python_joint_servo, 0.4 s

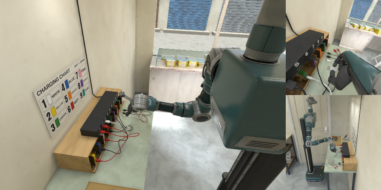R joints -6 23 -3 112 -20 -88 109, 450 -356 114, 44 -3 -90, -6 -100 1, 5, tips 18 32 107, 18 59 108, 7 45 64, -10 43 57, -22 41 51. Torso joints 904. Base. Camera 285 386 731, 8 -84 -54, -99 -12 3
arm.servo_j([-0.112, 0.393, -0.049, 1.954, -0.350, -1.542, 1.897])
arm.gripper.move(0.005)
arm.move_thumb(0.018, 0.032, 0.107)
arm.move_index(0.018, 0.059, 0.108)
arm.move_middle(0.007, 0.045, 0.064)
arm.move_ring(-0.010, 0.043, 0.057)
arm.move_little(-0.022, 0.041, 0.051)
torso.move(0.904)
base.move(0.000, 0.000, 0.000)

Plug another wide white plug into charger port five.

arm.servo_j([0.097, 0.331, -0.140, 1.844, -0.395, -1.666, 1.858])
arm.gripper.move(0.000)
arm.move_thumb(0.018, 0.038, 0.104)
arm.move_index(0.019, 0.053, 0.105)
arm.move_middle(0.007, 0.045, 0.063)
arm.move_ring(-0.010, 0.043, 0.056)
arm.move_little(-0.021, 0.042, 0.051)
